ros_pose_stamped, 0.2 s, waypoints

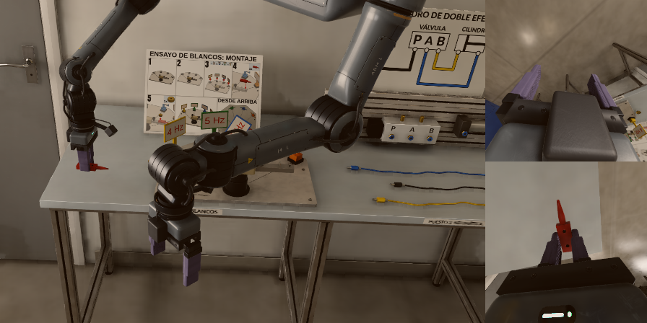R 373 -458 76, 0 0 -100, 72 69 0, 23. L 518 183 242, 0 0 -100, 0 -100 0, 94. Base. Camera 949 779 925, -60 -61 -53, -74 67 7
right_pose: {position: {x: 0.3730, y: -0.4576, z: 0.0759}, orientation: {x: 0.393, y: 0.919, z: 0.000, w: 0.002}}
right_gripper: {position: 0.0233}
left_pose: {position: {x: 0.5183, y: 0.1831, z: 0.2417}, orientation: {x: 1.000, y: 0.000, z: 0.000, w: 0.000}}
left_gripper: {position: 0.0940}
base: {forward: 0.0000, left: 0.0000, turn_left: 0.000}

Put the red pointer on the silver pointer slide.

right_pose: {position: {x: 0.3732, y: -0.4575, z: 0.0792}, orientation: {x: 0.394, y: 0.919, z: 0.001, w: 0.000}}
right_gripper: {position: 0.0137}
left_pose: {position: {x: 0.5186, y: 0.1832, z: 0.2419}, orientation: {x: 1.000, y: 0.000, z: 0.000, w: 0.000}}
base: {forward: -0.0001, left: 0.0000, turn_left: 0.000}
